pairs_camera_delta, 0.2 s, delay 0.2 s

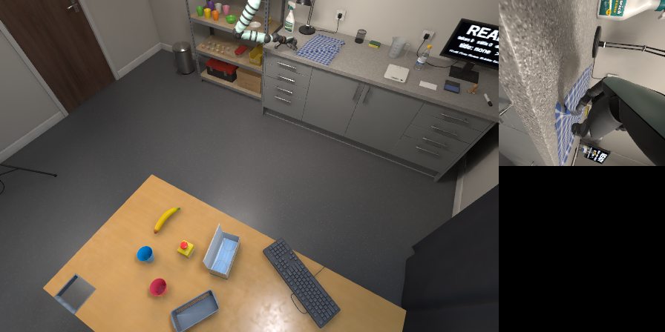R 426 -1073 2446, 78 60 19, 43 -73 54, 12, tips 15 27 125, 22 65 126, 5 44 74, -11 40 66, -27 38 60. Base. Camera 1442, 0 -59 -80

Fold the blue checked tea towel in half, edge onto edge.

position x=+60 y=+17 z=-43 rotation rx=+2.6 ry=-2.5 rz=+5.2 grip=+8 thumb thumb_x=+0 thumb_y=-5 thumb_z=+0 index index_x=+0 index_y=+6 index_z=+0 middle middle_x=+0 middle_y=+0 middle_z=+0 ring ring_x=+0 ring_y=+0 ring_z=-1 little little_x=+0 little_y=+0 little_z=-1 | base forward=+0 left=+0 turn_left=+0.0
